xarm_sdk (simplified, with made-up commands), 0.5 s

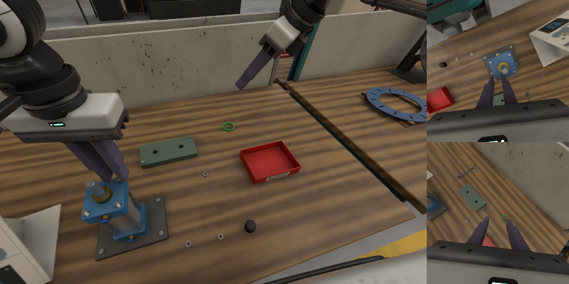R 566 -193 260, 35 35 -87, 71 -71 0, 50. L 366 134 202, 0 0 -100, 15 99 0, 21. Base. Camera 147 -16 499, 66 -14 -74, -20 -98 0
right.set_servo_cartesian([565.7, -193.4, 260.2, -179.9, -29.9, 45.1])
right.set_gripper_position(333)
left.set_servo_cartesian([366.5, 134.4, 202.4, -180.0, 0.0, 171.4])
left.set_gripper_position(139)
base.move(0.0, 0.0, 0.0)

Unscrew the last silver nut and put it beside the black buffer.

right.set_servo_cartesian([565.4, -193.4, 260.5, -180.0, -29.9, 45.1])
left.set_servo_cartesian([366.6, 135.1, 190.0, -180.0, -0.1, 120.3])
base.move(0.1, 0.0, 0.0)
